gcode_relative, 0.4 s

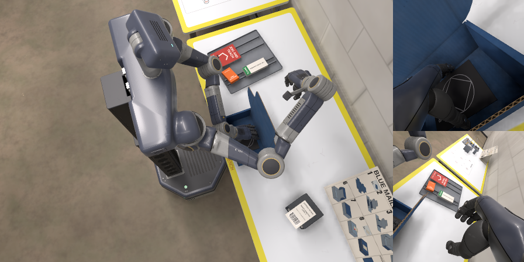R 525 -133 1215, 0 -2 -100, 0 100 -2, 49, tips 15 14 124, 21 77 125, 4 78 126, -12 79 122, -30 92 108. L 324 -157 819, -4 0 -100, -100 6 4, 96, tips 8 0 125, 23 -126 114, 4 -122 122, -14 -125 114, -36 -120 90. Base. Camera 108 -586 2353, 0 34 -94, 95 -29 -10

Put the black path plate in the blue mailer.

T1 G91 G1 X0.0 Y0.0 Z0.0 A0.0 B0.0 C0.0 S49.2
T2 G91 G1 X0.6 Y0.2 Z-1.2 A0.0 B0.0 C0.0 S93.8
